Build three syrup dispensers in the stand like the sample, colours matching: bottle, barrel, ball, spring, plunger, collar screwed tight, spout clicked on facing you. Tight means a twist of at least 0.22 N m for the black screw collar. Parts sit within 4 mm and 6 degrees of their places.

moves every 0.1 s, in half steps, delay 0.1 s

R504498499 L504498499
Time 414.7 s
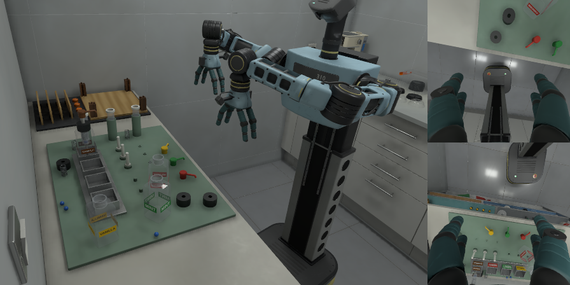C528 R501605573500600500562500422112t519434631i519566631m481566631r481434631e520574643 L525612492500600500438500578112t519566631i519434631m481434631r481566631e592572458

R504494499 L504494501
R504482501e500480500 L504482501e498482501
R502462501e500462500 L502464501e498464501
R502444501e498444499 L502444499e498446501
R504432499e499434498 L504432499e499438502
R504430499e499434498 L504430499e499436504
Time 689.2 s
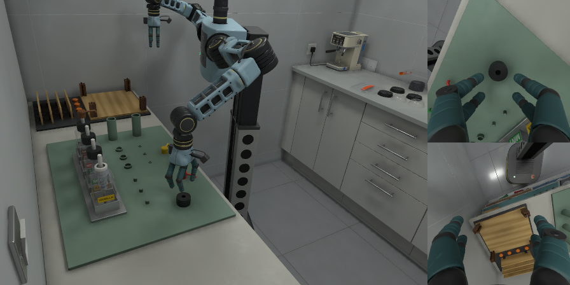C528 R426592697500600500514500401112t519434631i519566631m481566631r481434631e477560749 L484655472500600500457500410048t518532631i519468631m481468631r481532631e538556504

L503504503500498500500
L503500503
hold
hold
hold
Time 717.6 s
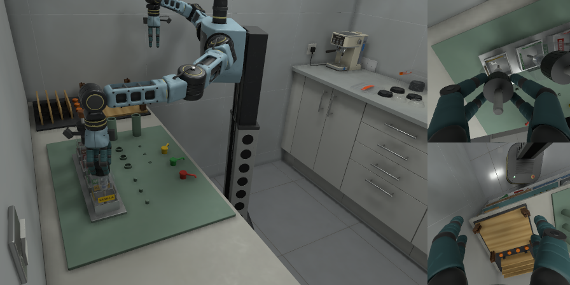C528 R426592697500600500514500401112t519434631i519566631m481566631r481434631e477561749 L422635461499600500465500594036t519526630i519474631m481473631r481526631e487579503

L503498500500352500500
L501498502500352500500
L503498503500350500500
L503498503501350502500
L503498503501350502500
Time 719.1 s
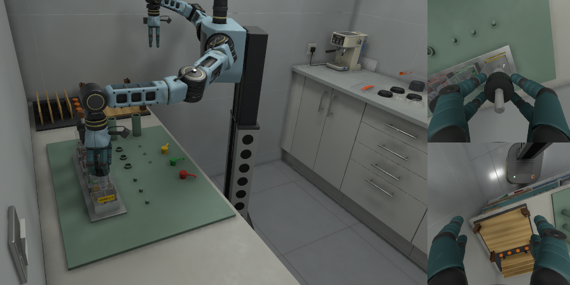C528 R426592697500600500514500401112t519434631i519566631m481566631r481434631e477561749 L422635461499600499533500406037t519527631i519473631m481473631r481527631e487581503

L503500503501350502500r500501500
L503498503501352502500t500501500
L501498502501352502500i500499500m500499500
L501498502501352502500
L503498500502358499500r500501500
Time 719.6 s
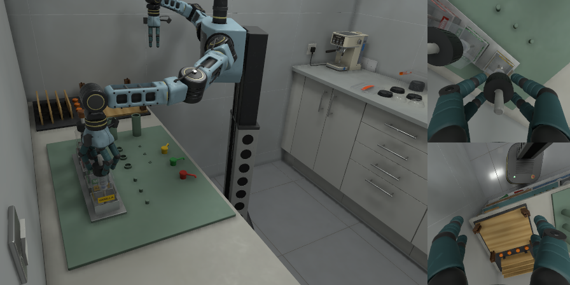C528 R426592697500600500514500401112t519434631i519566631m481566631r481434631e477561749 L422635461499600499598501480039t519527631i519472631m481472631r481527631e487581504

L504498502502396499500t500501500
hold
L503498500500476500500
hold
L501498502
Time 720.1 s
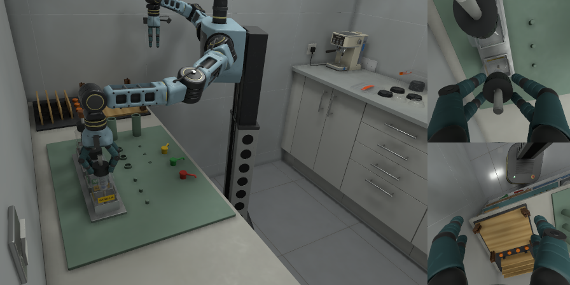C528 R426592697500600500514500401112t519434631i519566631m481566631r481434631e477561749 L423635461500600500597500526040t519528631i519472631m481472631r481528631e486581504

hold
hold
L503498503498540501500t500489500i500511500m500511500r500489500
L504498502498580501500
L504500502500610500500t500489500i500511500m500508500r500489500
L504500502500622500500t500501500i500503499m500504499r500498499
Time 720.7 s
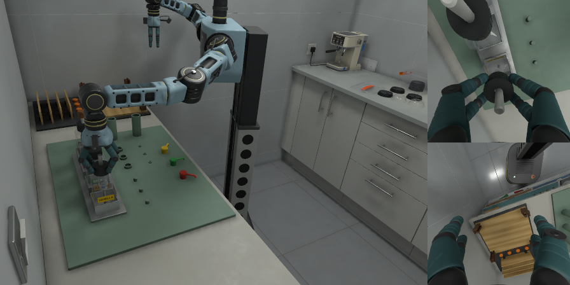C528 R426592697500600500514500401112t519434631i519566631m481566631r481434631e477561749 L422635461500600499600501502029t519522631i519476632m481476632r481523631e487581504

L501500502500626500500t500498498i500509496m500510496r500493497
L501500502500626500500t500495497i500514495m500515495r500489496
L501500502500626500500i500512496m500513496r500488496
L503500500500626500500i500510497m500511497
L504500502500628500500
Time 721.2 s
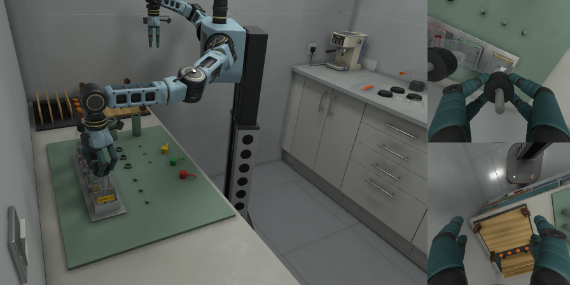C528 R426592697500600500514500401112t519434631i519566631m481566631r481434631e477561749 L422635461499600500566500425028t519522630i519478631m481477631r481523631e487581504

L504498502500628500500
L503498503500628500500
L503500503500624500500
L503500503500608500500
L503498503500588500500
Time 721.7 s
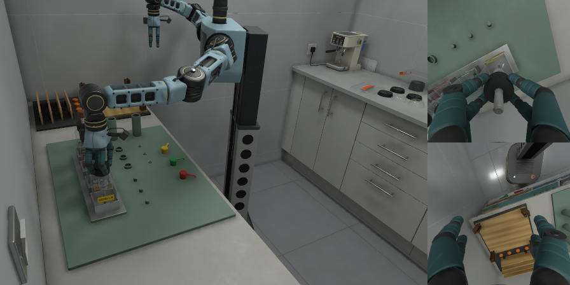C528 R426592697500600500514500401112t519434631i519566631m481566631r481434631e477561749 L422635461500600501484501401028t519522630i519478631m481477631r481523631e486580504

L503498500500572500500
L501498502500566500500
L503498503500564500500
L503498503500564500500
L504498502500562500500
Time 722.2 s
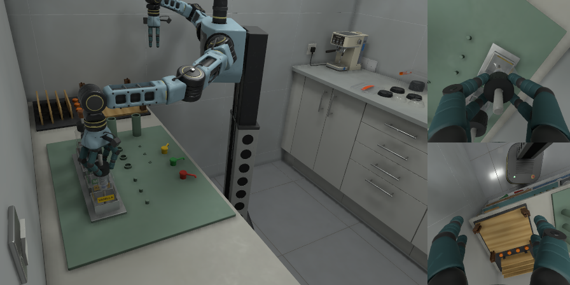C528 R426592697500600500514500401112t519434631i519566631m481566631r481434631e477561749 L422636461500600501438501422028t519522630i519478631m481477631r481523631e486580504

L504498502500562500500
L503498503500562500500
L503498503500562500500
L503500503500564500500
L503500503500564500500
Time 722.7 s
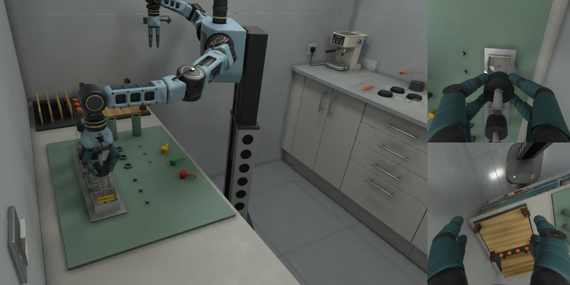C528 R426592697500600500514500401112t519434631i519566631m481566631r481434631e477561749 L422636461500600501410501456028t519522630i519478631m481477631r481523631e486580504

L504498502500562500500
L504498502500562500500
L503498500500562500500
L501500502500564500500
L503500503500564500500
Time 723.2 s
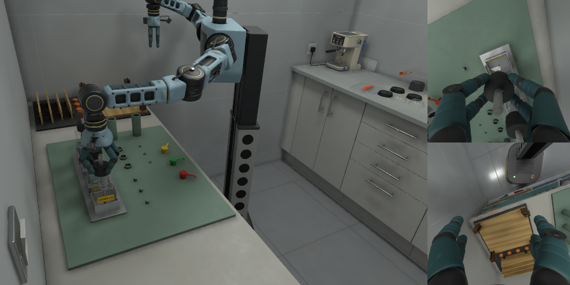C528 R426592697500600500514500401112t519434631i519566631m481566631r481434631e477561749 L422636461500600501400500498028t520522630i519478631m481478631r481523631e486580504

L503498503500562500500
L503498503500496500500
Lt498496499i501511497m501510497r501487496
hold
hold
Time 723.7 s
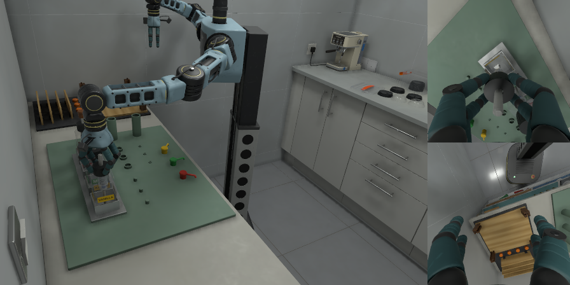C528 R426592697500600500514500401112t519434631i519566631m481566631r481434631e477561749 L422636461501600501401501511028t519522630i519478631m481478631r481523631e486580504

Li501510497m501510497r501488497
Li501508497m501509497r501490497
Lt500498500i500503499m500504499r500496499
Lt500501500i500499500m500499500r500501500
Lt500503500i500497500m500497500r500503500
L503498500t500505500i500495500m500495500r500505500
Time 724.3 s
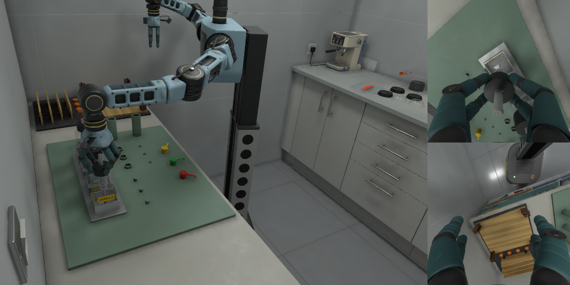C528 R426592697500600500514500401112t519434631i519566631m481566631r481434631e477561749 L422636461501600501400501509031t519524630i519477631m481476631r481525631e486580504

Lt500508500i500491500m500491500r500508500
Lt500507500i500492500m500493500
Lt500504500r500504500
Li500498500
L503480503
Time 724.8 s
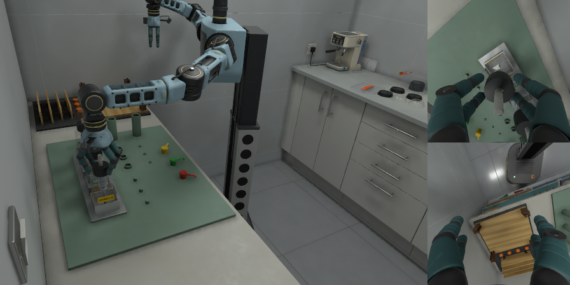C528 R426592697500600500514500401112t519434631i519566631m481566631r481434631e477561749 L422636461501600501400501509047t519532630i519468631m481468631r481532631e485580504

L503456503500502500500
L515430511500518500500
L531414524500538500500t499500501
L560424543500556500500
L589448564500568500500
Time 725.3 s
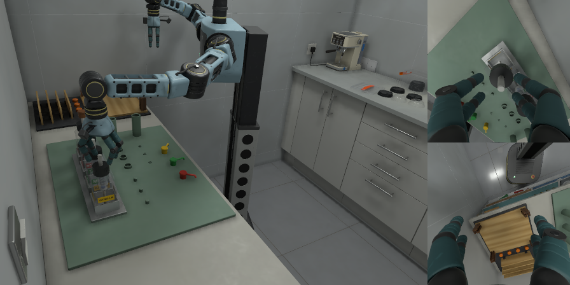C528 R425592697500600500514500401112t519434631i519566631m481566631r481434631e477561749 L426623464500600500403500525048t518532631i519468631m481468631r481532631e493576501

L607486577500574500500
L617518584502578499500
L615544586503578497500
L614558587503578497500
L611564587504578499500
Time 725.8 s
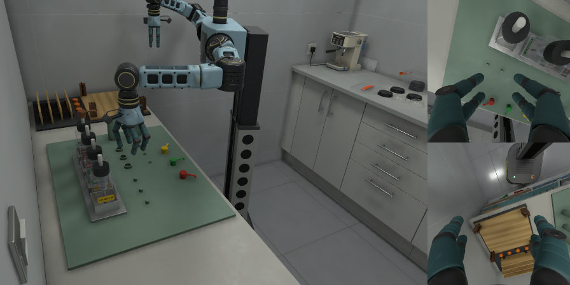C528 R426592697500600500514500401112t519434631i519566631m481566631r481434631e477560749 L447626479500600498429502570048t518532631i519468631m481468631r481532631e521566498

L612566585504578499500e597440528
L612566585504578499500e588446532
L614566584504578499500e578450536
L614566584504578499500e569454538
L611566584504578499500e561456537
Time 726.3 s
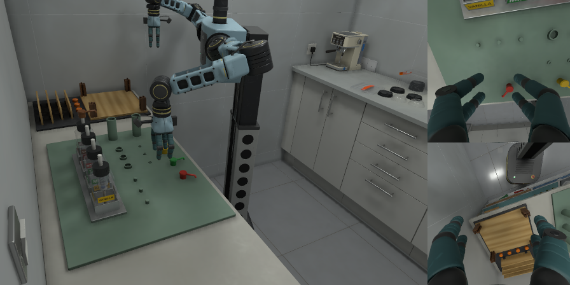C528 R426592697500600500514500401112t519434631i519566631m481566631r481434631e477561749 L469639495500600499475501597048t518532631i519468631m481468631r481532631e539554504

L602568576503574500500e543464532
L590570568502568499500e527472522
L566566549502554499500e508488509
L539556530502538499500
L519540516503522500500
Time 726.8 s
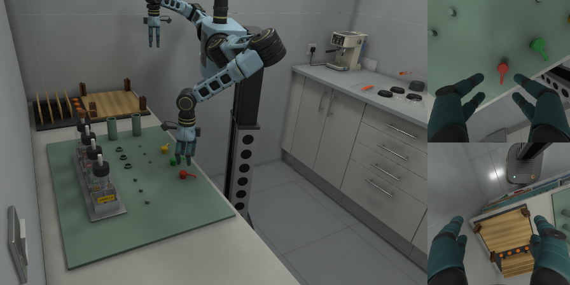C528 R426592697500600500514500401112t519434631i519566631m481566631r481434631e477560749 L485653507500600499519501598048t518532631i519468631m481468631r481532631e544550508

hold
L504508502
hold
hold
hold
hold
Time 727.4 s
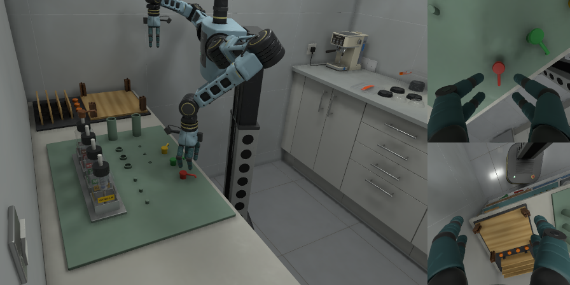C528 R426592697500600500514500401112t519434631i519566631m481566631r481434631e477561749 L486656508500600500523500597048t518532631i519468631m481468631r481532631e543550508

hold
L499500498
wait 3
L503500500
hold
Lt500497500i500503501m500503501r500497501
L503514503499498498500t500497499i500504500m500505500r500495500
L504532505499496498500t500497500i500502500m500502500r500498500
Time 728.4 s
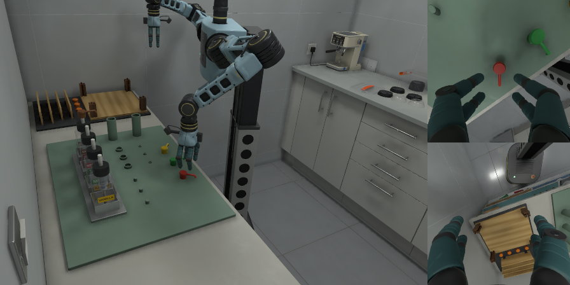C528 R426592697500600500514500401112t519434631i519566631m481566631r481434631e477561749 L486656508500600500523500597045t518531631i519469631m481469631r481531631e543551507

L504550505t500497499i500504499m500504499r500496499
L503560503500496500500t501500500i500500501m500499500r500501500
L501560502i500500501m500499500r500501500
L501552502i500499500m500499500
L501534502
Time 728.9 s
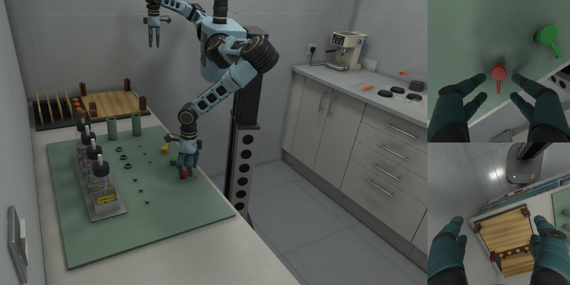C528 R426592697500600500514500401112t519434631i519566631m481566631r481434631e477561749 L486666508501600500521500598041t519529631i519471631m481471631r481529631e537556503

hold
hold
hold
hold
Lt499496500i500504500m500504500r500496500
hold
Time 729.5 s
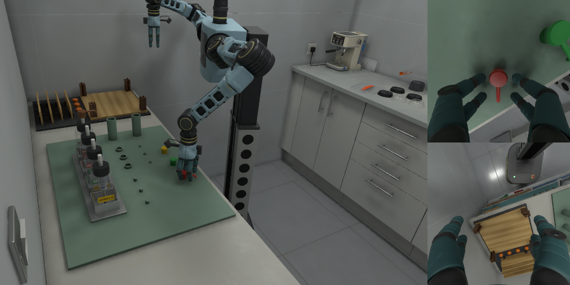C528 R426592697500600500514500401112t519434631i519566631m481566631r481434631e477561749 L486670508500600500521500598040t519528631i519472631m481471631r481529631e536557503

Lt500496500i500504500m500504500r500496500
Lt500496500i500504500m500504500r500496500
Lt500496500i500504500m500504500r500496500
Lt500496500i500504500m500504500r500496500
Lt500496500i500504500m500504500r500496500
Lt500496500i500504500m500504500r500496500
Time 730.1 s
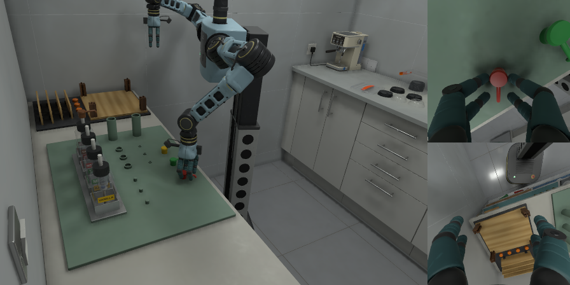C528 R426592697500600500514500401112t519434631i519566631m481566631r481434631e477561749 L486670508500600500521500598027t518522631i519478631m481478631r481522631e536557503

Lt500501500i500499500m500504500r500496500
Lm500504500r500496500
L503500500m500504500r500496500
Lm500504500r500496500
Lm500499500r500501500
Lt500496499i500506499m500504499r500496499
Lt500498500i500502500m500501500r500499500
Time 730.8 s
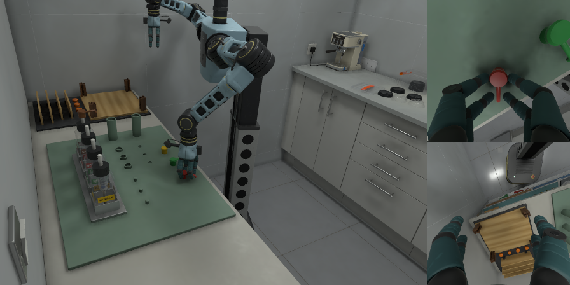C528 R426592697500600500514500401112t519434631i519566631m481566631r481434631e477561749 L486670508500600500521500598029t519522631i519477631m481484631r481516631e536557503

Lt500496500i500504500m500504500r500496500
Lt500501500i500499500m500503501r500497501
Lm500503501r500497501
Lm500504500r500496500
Lm500505500r500495500
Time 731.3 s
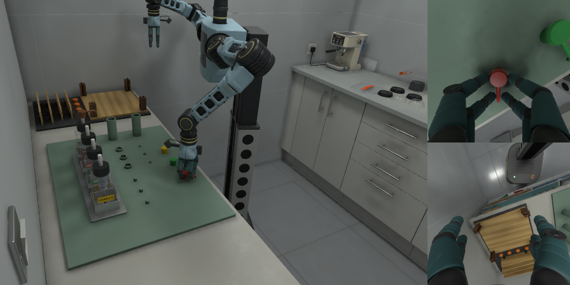C528 R426592697500600500514500401112t519434631i519566631m481566631r481434631e477561749 L486670508500600500521500598028t519522631i519477631m481488631r481512631e536557503

Lm500505500r500495500
Lt500498499i500504499m500504498r500496498
Lt500495499i500509498m500509496r500491496
Lt500492498i500514496m500513493r500487493
L501490502i500512496
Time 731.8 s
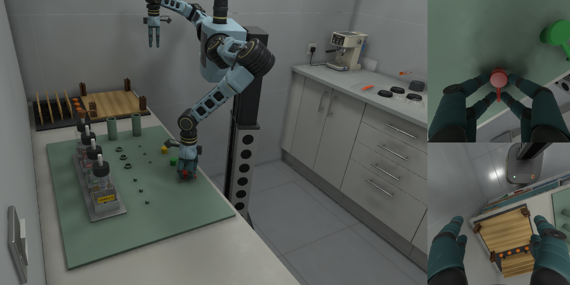C528 R426592697500600500514500401112t519434631i519566631m481566631r481434631e477561749 L486670508500600500521500598025t519521630i519480631m481490631r481510631e536557503

L500470500500498500500
L487444500500492500500
L463420500498486501500
L434408503498480501500e512500505
L409408501500474500500
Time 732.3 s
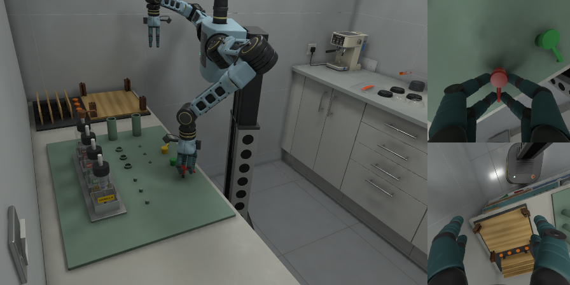C528 R426592697500600500514500401112t519434631i519566631m481566631r481434631e477560749 L483661508500600500516500599023t518520630i519480630m481491631r481510631e539554505

L392416503500472500500
L381420502500472500500
L378422502500472500500
L378422505500472500500
L380424505501472502500
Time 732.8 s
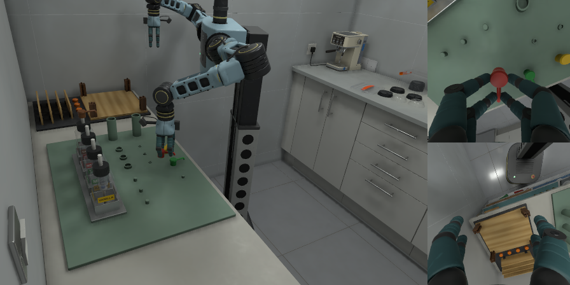C528 R426592697500600500514500401112t519434631i519566631m481566631r481434631e477560749 L460644508501600500497500600023t519520630i519480630m481491631r481510631e529562500

L380424505500472503500
L380424505498472501500
L379424503498472501500
L379424503500472500500
L379424503498474501500e378536515
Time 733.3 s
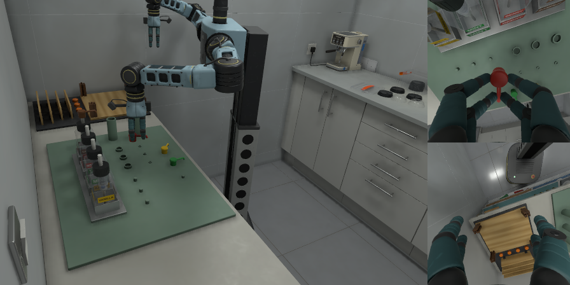C528 R426592697500600500514500401112t519434631i519566631m481566631r481434631e477561749 L436629509501600500478500598023t519520630i519480630m481491631r481510631e509573498

L380424505498474501500e373520524
L380424505498474501500
L383432505498474501500
L390450504498474501500
L410476503497478503500
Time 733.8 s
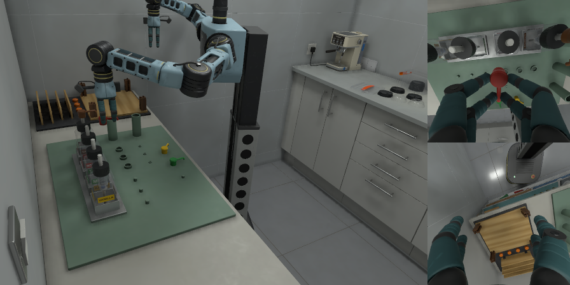C528 R426592697500600500514500401112t519434631i519566631m481566631r481434631e477561749 L411614509501600501460500592023t519520630i519480630m481491631r481510631e483575504

L443506501
L473522499t500493497m500511495r500488495
L493522498
L502512499
hold
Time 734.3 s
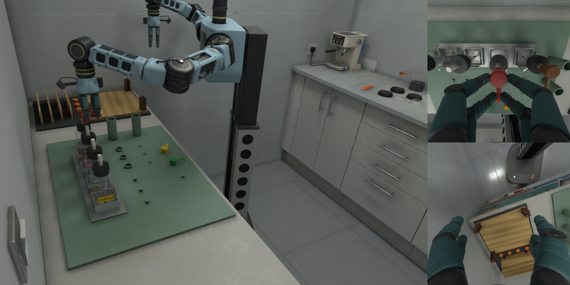C528 R426592697500600500514500401112t519434631i519566631m481566631r481434631e477561749 L401615510501600500453501588023t519520630i519480630m481491631r481510631e476576508

hold
hold
hold
L502502499502498496500
L500504497503498492500
